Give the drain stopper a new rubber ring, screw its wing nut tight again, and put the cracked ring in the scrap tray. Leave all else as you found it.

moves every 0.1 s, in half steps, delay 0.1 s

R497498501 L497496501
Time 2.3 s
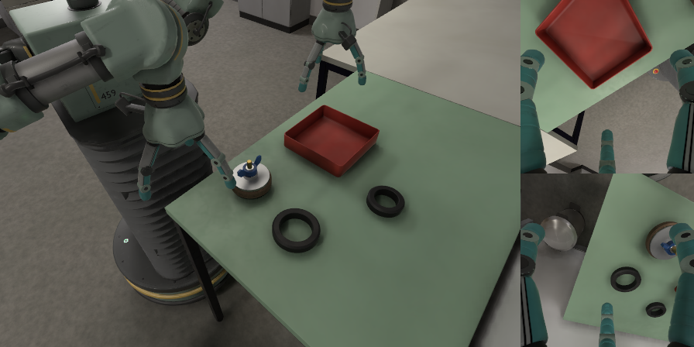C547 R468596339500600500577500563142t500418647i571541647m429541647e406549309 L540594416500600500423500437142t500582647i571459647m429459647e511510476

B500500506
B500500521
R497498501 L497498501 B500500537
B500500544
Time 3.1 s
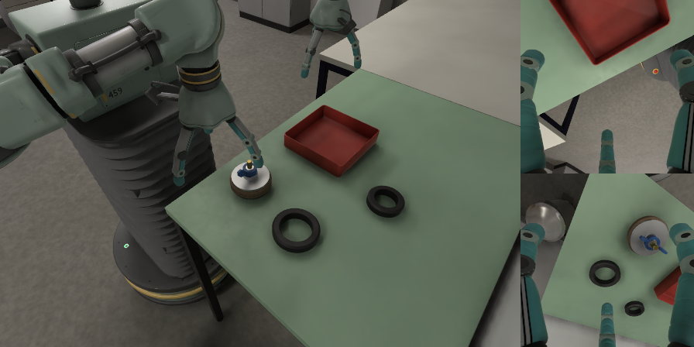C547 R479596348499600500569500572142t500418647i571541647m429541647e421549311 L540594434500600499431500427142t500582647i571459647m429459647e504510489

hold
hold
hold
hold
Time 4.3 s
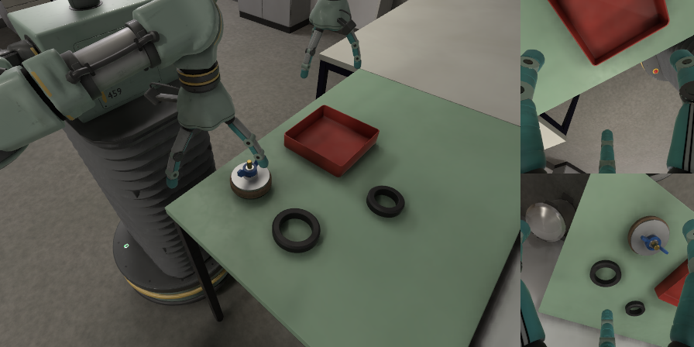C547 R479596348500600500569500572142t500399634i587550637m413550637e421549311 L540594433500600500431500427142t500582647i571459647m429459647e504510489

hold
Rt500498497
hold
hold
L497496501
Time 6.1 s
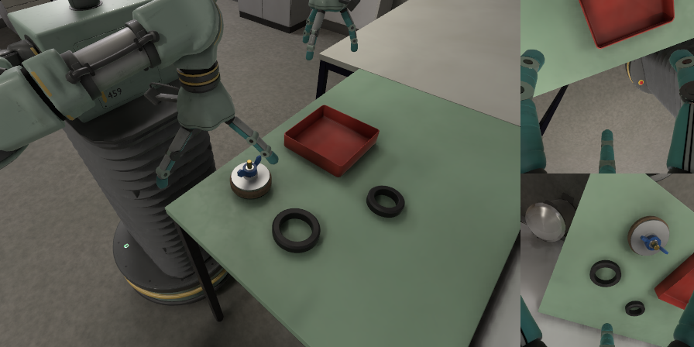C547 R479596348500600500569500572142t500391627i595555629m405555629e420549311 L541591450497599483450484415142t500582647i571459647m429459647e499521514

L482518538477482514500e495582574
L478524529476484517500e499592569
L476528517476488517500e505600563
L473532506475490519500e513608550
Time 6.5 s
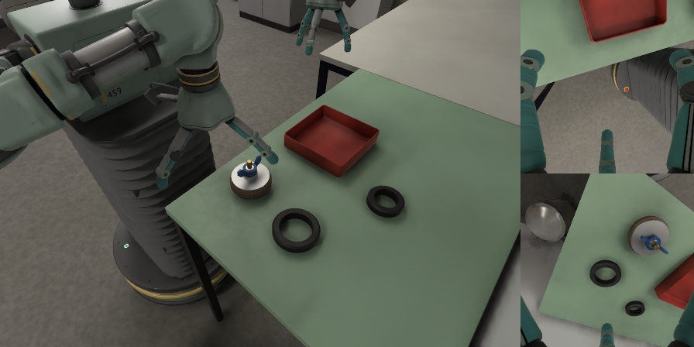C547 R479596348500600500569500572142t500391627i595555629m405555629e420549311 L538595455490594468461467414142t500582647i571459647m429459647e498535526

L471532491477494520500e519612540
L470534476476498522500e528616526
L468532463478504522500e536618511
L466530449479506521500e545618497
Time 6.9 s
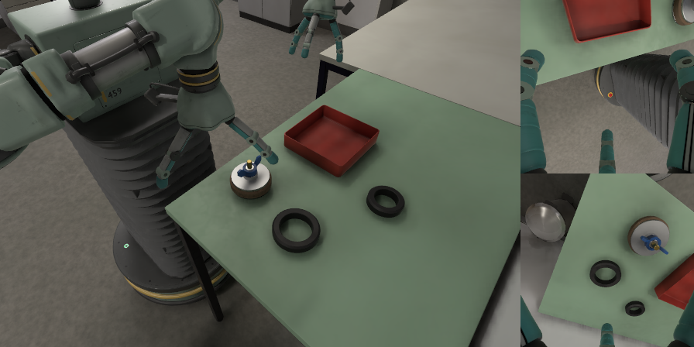C547 R479596348500600500569500572142t500391627i595555629m405555629e420549311 L534600452481589458466454418142t500582647i571459647m429459647e500551531

L465528439483508522500e554614482
L466526428489510522500e566608464
L465522418493512521500
L466516409498512518500e576588432
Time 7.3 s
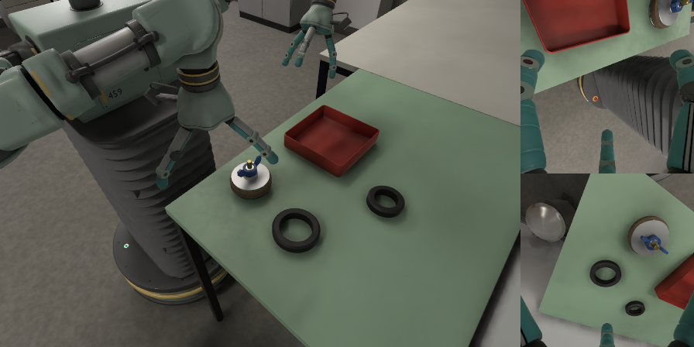C547 R479595348500600500569500572142t500391627i595555629m405555629e420549311 L528605441468582453468444424142t500582647i571459647m429459647e508568528

Re504500501 L463508404501514515500e576570419
L461498404505516510500e577554411
L461490406509518505500e575534402
L459480405513518500500e574516391
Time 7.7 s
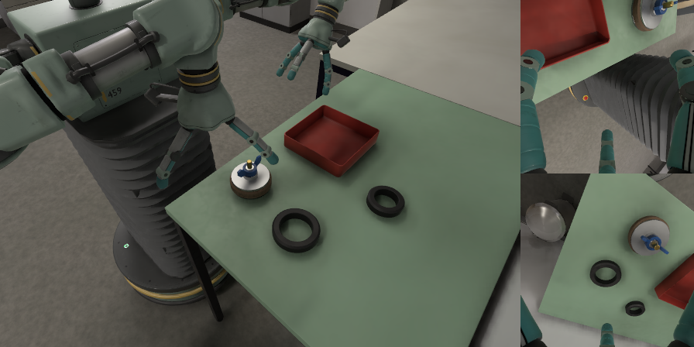C547 R479596348500600500569500572142t500391627i595555629m405555629e420549311 L522605427459581458466444425142t500582647i571459647m429459647e519577516

L459474410514518496500e568496391
L460470416517516493500e562482392
L462468423518514489500e553472393
Re504502501 L469474427528504486500e546460389
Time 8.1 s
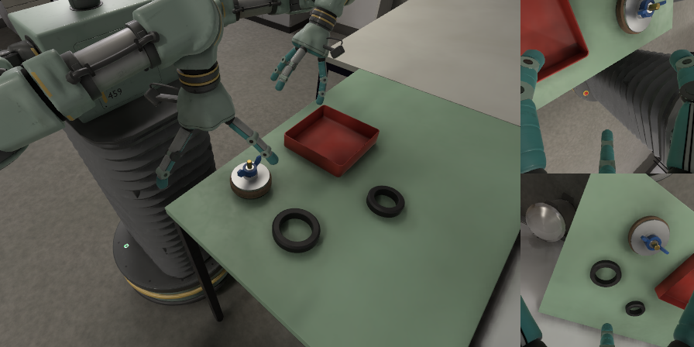C547 R479596348500600500569500572142t500391627i595555629m405555629e420549311 L518602416459585467458450424142t500582647i571459647m429459647e529576499

L478480430535490482500e541450385
L486486433541480477500e533442383
L490486438539472475500e525438388
L495484444536470472500e516434398
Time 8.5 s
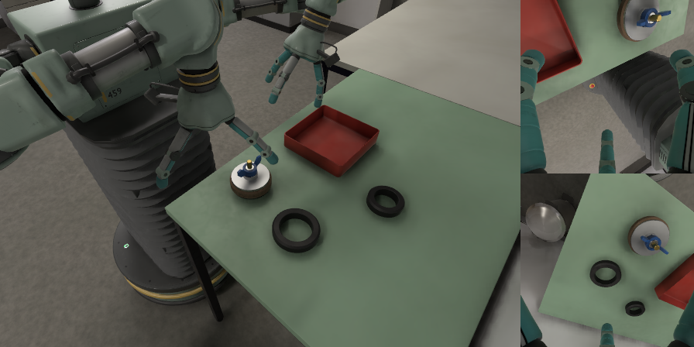C547 R479596348500600500569500572142t500391627i595555629m405555629e421549311 L515600406469593482460470414142t500582647i571459647m429459647e534568482

L497480451531470470500e508434408
L499480458527472469500e501436416
L498478466522474469500e498442428
L499478470517476472500e495446437
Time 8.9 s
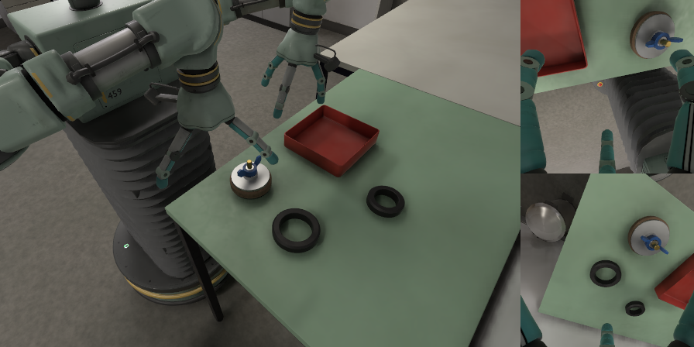C547 R479596348500600500569500572142t500391627i595555629m405555629e421549311 L516598398488599495472491404142t500582647i571459647m429459647e535558469

L499480477514478475500
L499482483510482480500
L500486487507488485500
L501490492503492490500
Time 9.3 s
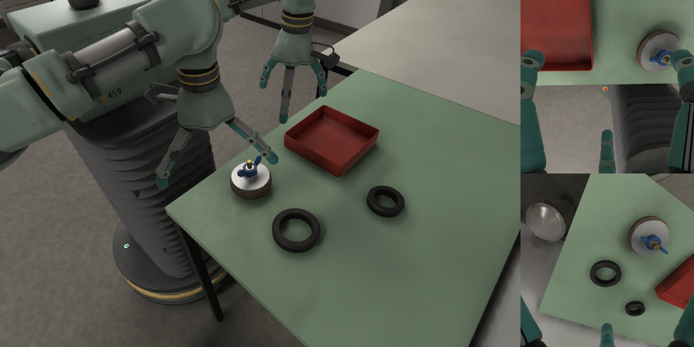C547 R479596348500600500569500572142t500391627i595555629m405555629e421549311 L516595396498600499480499402142t500582647i571459647m429459647e534552463

L499494496502496494500
hold
hold
hold
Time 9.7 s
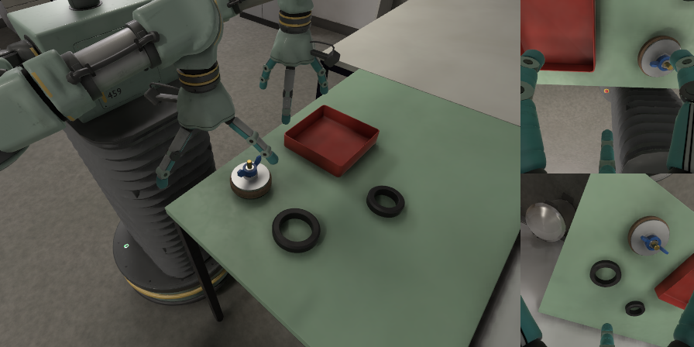C547 R479596348500600500569500572142t500391627i595555629m405555629e421549311 L517595395500600500482500402142t500582647i571459647m429459647e534551462

hold
L496496501
L494494500
hold
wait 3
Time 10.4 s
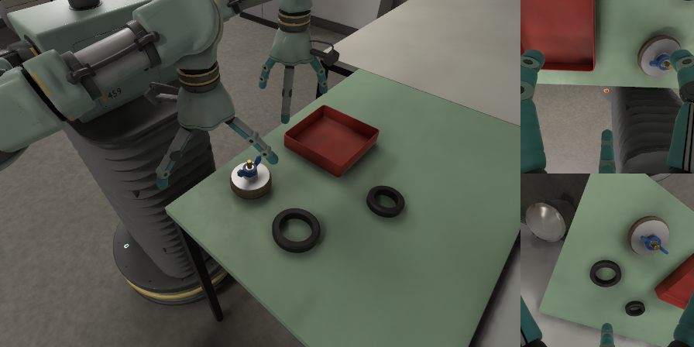C547 R479596348500600500569500572142t500391627i595555629m405555629e421549311 L516595395500600500481500402142t500582647i571459647m429459647e533551462

R494502500500492500500 L496498501t500495500i496503500m504503500
R490506499498480499500
R484516499497460501500 Lt500495500i496502500m504502500
R477522499495440503500 Lt500497501i496502502m504502502
R469532499493418502500 Lt500490503i487507504m513507504
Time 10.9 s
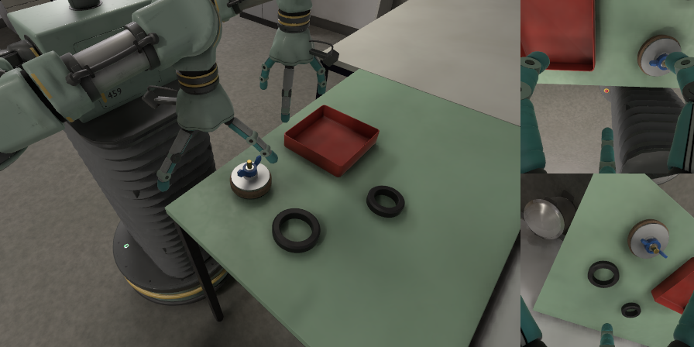C547 R478597348499600499560501580142t500391627i595555629m405555629e420549310 L516595396500600500481500402137t500577647i567462647m433462647e534551462

R465538497493404502500 L496498499500498500500t500499501i496502501m504502501
R461544496491394501500 L488504492500494500500t500494501i490505501m510505501
R459546496491390501500 L477514480500486500500t500506498i507496497m493496497
R458546495489388501500 L458532461500474500500t500504498
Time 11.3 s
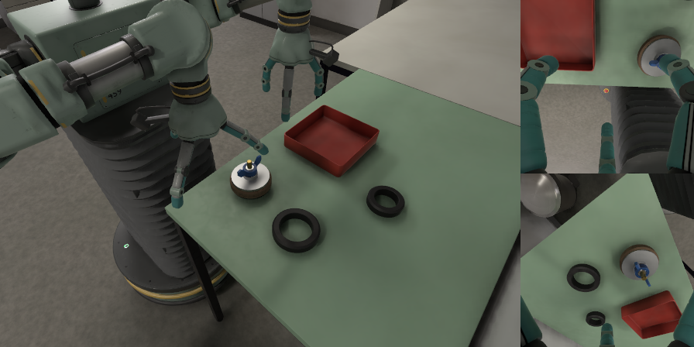C547 R473603347500600495515505599142t500391627i595555629m405555629e417549308 L516595395500600500483500401120t500571649i558466649m442466649e534551461

R458546495490388499500 L440548443500462500500
R458546495490386497500 L425564426500450500500
R456546494492388498500 L415572416500444500500
R456546494493388496500 L413574416500442500500
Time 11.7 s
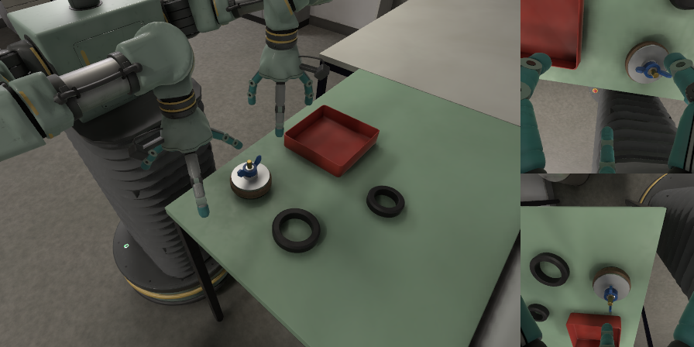C547 R467611346506599490451511586142t500391627i595555629m405555629e411551305 L506604385500600500506500400136t500576647i566462647m434462647e534557448

R456546494494388494500 L417570419500446500500
R458544495494388492500 L430558436500454500500
R458544495496388492500 L448542452498466499500
R458544495496388492500 L467526473498478499500
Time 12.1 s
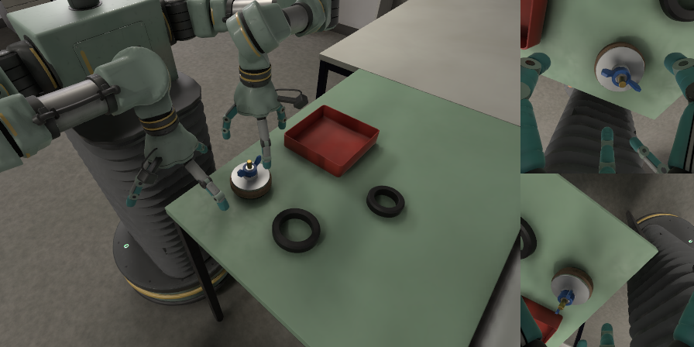C547 R461618345513599492415515551142t500391627i595555629m405555629e403554300 L495613375500600501530501404136t500576647i566462647m434462647e531565433

R458546495499388491500
R458546495499386489500
R459544496501388490500
R464542495501396490500
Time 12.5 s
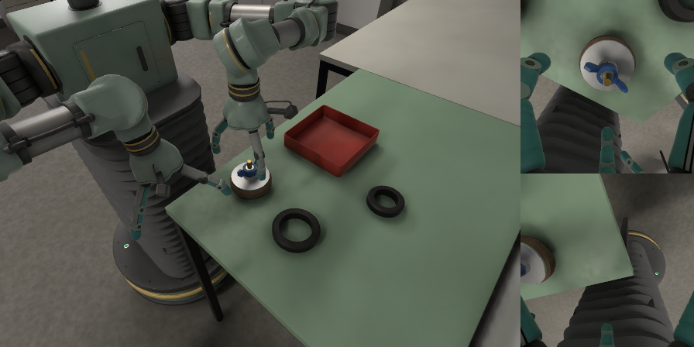C547 R455626344520598503403520487142t500391627i595555629m405555629e392559296 L493616372500600500536500407136t500576647i566462647m434462647e531567430

R468538496502408492500
R474530496502428494500
R482520496501446496500
hold
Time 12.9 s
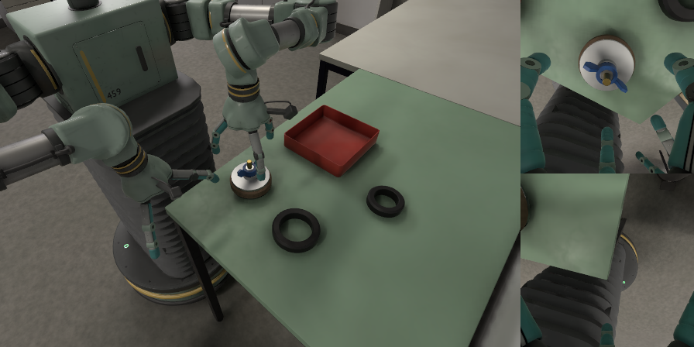C547 R451631344520597512416523451142t500391627i595555629m405555629e385563293 L492616372500600500536500407136t500576647i566462647m434462647e531567430

R496504501501484498500
hold
hold
hold
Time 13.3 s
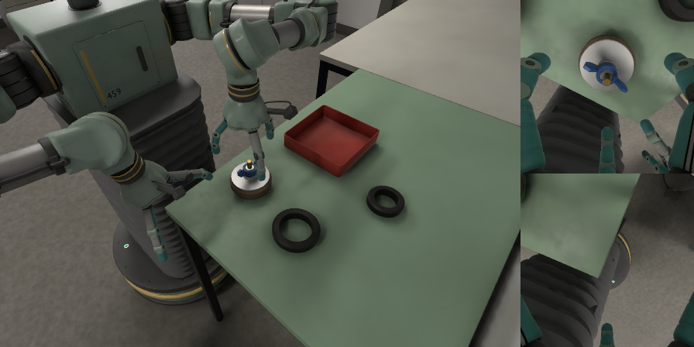C547 R450632344520597514422524443142t500391627i595555629m405555629e384564293 L492616372500600500536500407136t500576647i566462647m434462647e531567430

hold
hold
hold
R497494503 L501498503
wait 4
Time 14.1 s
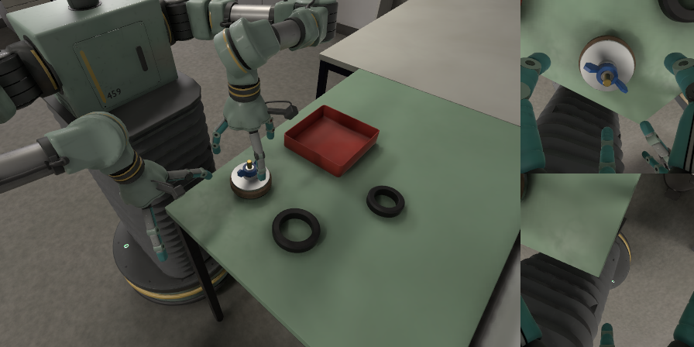C547 R450632344520597514422525443142t500391627i595555629m405555629e383563293 L493616372500600500536500407136t500576647i566462647m434462647e531567430

R503502505 L499508504500498500500
R508506509 L499520504500494500500
R516514516 L499542504500490500500
R524520522 L501562504500488500500
R529524528 L501580504500490500500
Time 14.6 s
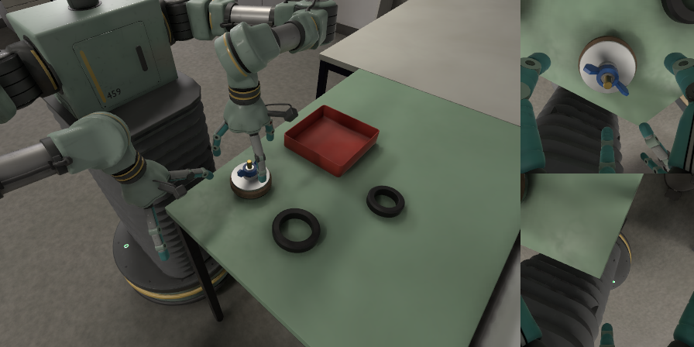C547 R451633345520597514422525443142t500391627i595555629m405555629e386565294 L493620373500600500539500408136t500576647i566462647m434462647e531571431

R529526528 L499588504
R524522524 L499584502
R517516518 L497572501
R511510512 L497552501
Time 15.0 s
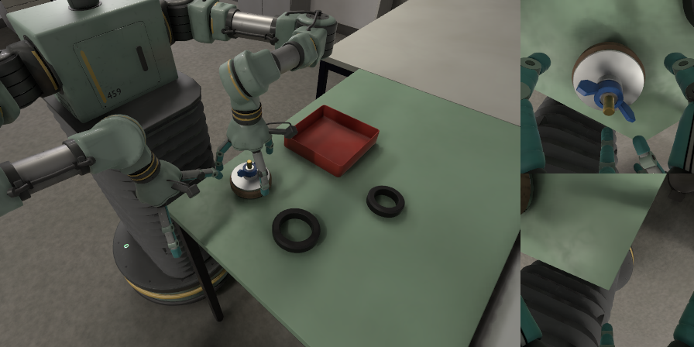C547 R456637349520597514422524443142t500391627i595555629m405555629e393567295 L493633373500600501542500409136t500576647i566462647m434462647e531580431

L497534501
hold
hold
L499500502
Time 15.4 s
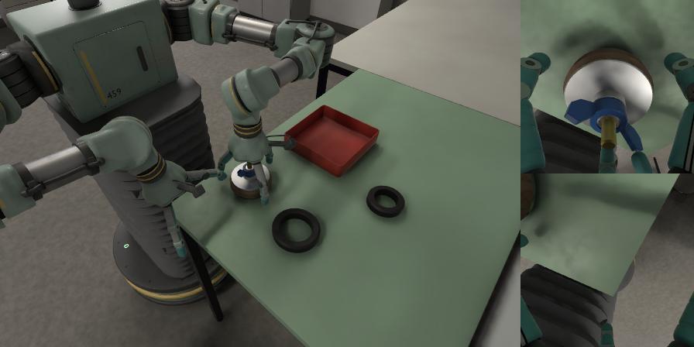C547 R457638350520597514422524443142t500391627i595555629m405555629e394568295 L493638373500600501542500409136t500576647i566462647m434462647e531583431

hold
hold
Lt500491500i493504500m507504500
Lt500487500i490506500m510506500
Li490506500m510506500
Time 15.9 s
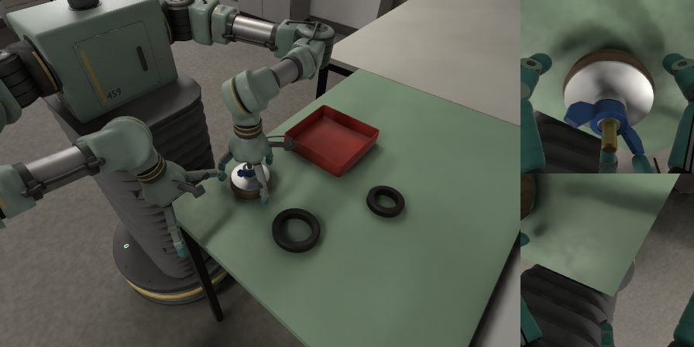C547 R457638350520597514422525443142t500391627i595555629m405555629e394568295 L493639373500600500542500409122t500569647i560465647m440465647e531583432

Lt500493500i490506500m510506500
Lt500496500i490506500m510506500
Lt500496500i491505500m509505500
Lt500495500i496502500m499500500
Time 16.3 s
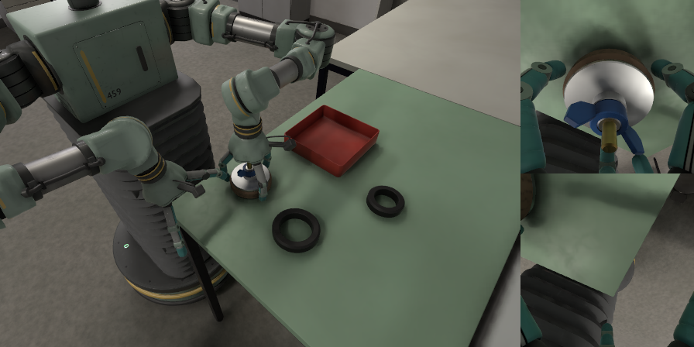C547 R457638350520597514422525443142t500391627i595555629m405555629e394568295 L493639373500600500542500409101t500560647i548472647m449471647e531583431

Lt500493500i497502500
Lt500499501i493504500m508504500
Lt500488500i478513497m524514498
Lt500477498i465520491m537521492
Lt500472497i463521489m539522491
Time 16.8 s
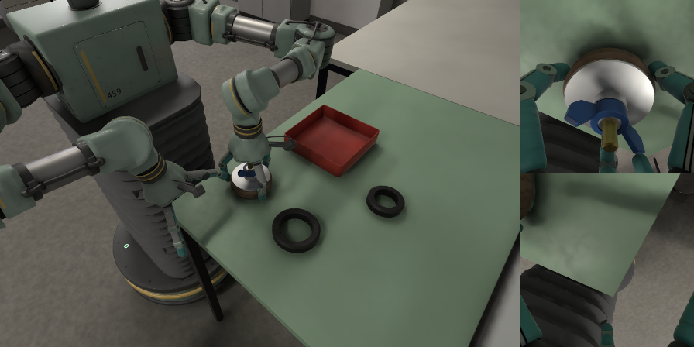C547 R457638350520597514422525443142t500391627i595555629m405555629e394568295 L493639373500600500542500409096t500558647i546474646m450472647e531583432

Lt500473497
Lt500475497i466519491m535520492
Lt500478498i468517493m533518494
Lt500480499i471515494m530517495
Lt500482499i473514495m528516496
Lt500483499i474514495m526515496
Lt500484500i475513496m525515497
R503496505 Li476513496m525514497
R510496509 L497500501m524514497
R522496517 L499502502t500484499
R533498527 L499504502
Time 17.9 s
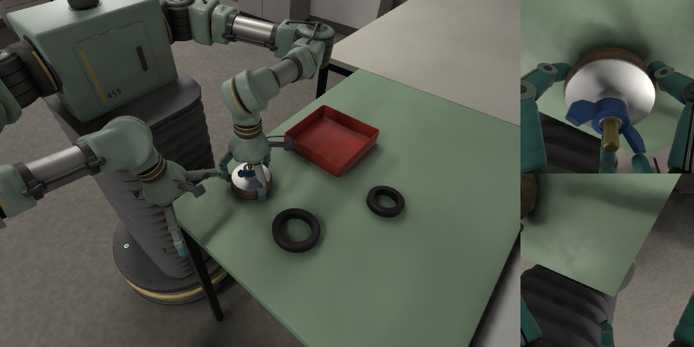C547 R458638350520597514422525443142t500391627i595555629m405555629e396568295 L493639373500600500542500409096t500558647i546475646m450472647e531583432

R540498527e553496519
R538498520 L499504502
R531496508
R525496493 L497504501500504500500
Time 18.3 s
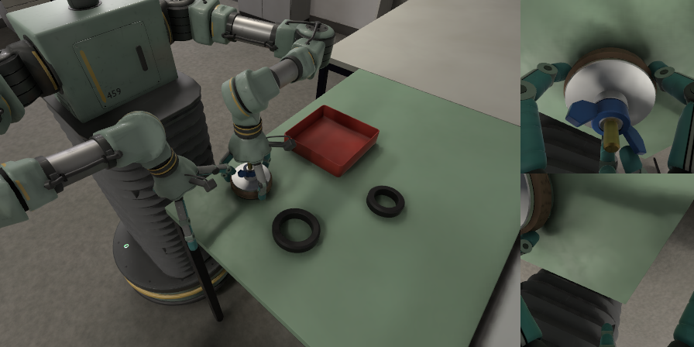C547 R463638354520597514422524443142t500391627i595555629m405555629e403567298 L493639373500600500542500409096t500559647i546475646m450472646e531583432

R522496484 L497504501500508500500i477512496
R521498479 L499504502500514500500
R522498478 L499504504500516500500
R525498474 L497504503502518501500t500485500i479512497m523511498
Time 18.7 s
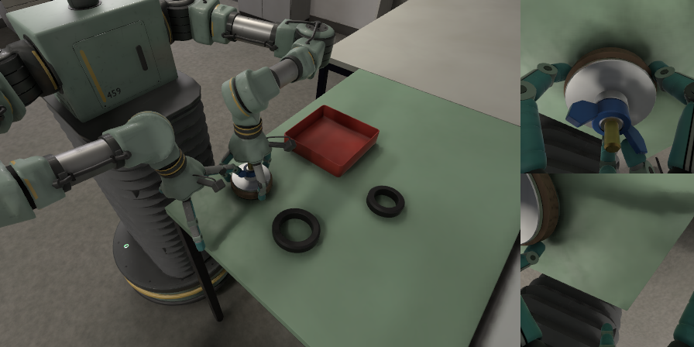C547 R467638352520597515423525441142t500392628i595555629m405555629e403567298 L493639373500600500538499407097t500560647i546475646m450474646e531582432

R528498477 L494502505502516501500i480511497m523509498
R533498483t500498499 L494502506502516501500t500484500i481509498m521508499
R533498487 Lt500484500i481507498m520506499
R532498491 Lm518506499
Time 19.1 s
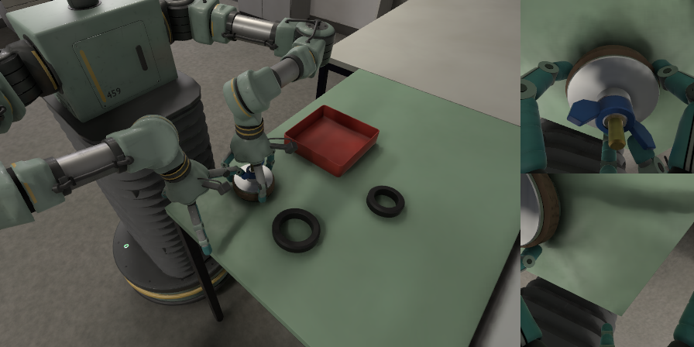C547 R469638350520597515425525439142t500393628i595555629m405555629e404567298 L494639372501600500533500406097t500562647i547478646m451475646e531582432

R526498498
Rt500498498 Lt500483500m517509499
Rt500498498
hold
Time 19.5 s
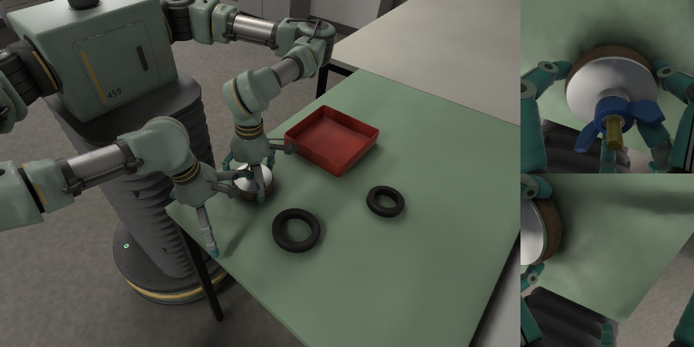C547 R473638349520597515422525442142t500391627i595555629m405555629e406567299 L494639373501600500530500405097t500561647i547477646m451474646e531581432

hold
hold
R490498499499500502500 Lt500492501i490504500m509505500
R482498498496500505500 Lt500501500i500501500m501500500
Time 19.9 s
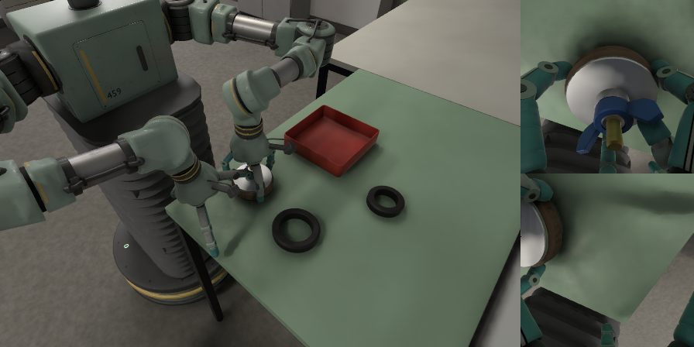C547 R474638349520597514422525443142t500392628i595555629m405555629e406567299 L493639373501600500530500405097t500561647i547477646m451474647e531581432

R469502499495500509500 L494502505t500502500i501499500m499499500
R461506504493500510500t500499499 Lt500502500i502498500m498499500
R459512510492500512500 Lt500503500i503498500m497498500
R462516513491500510500 L497496501t500505500i509493500m493496500
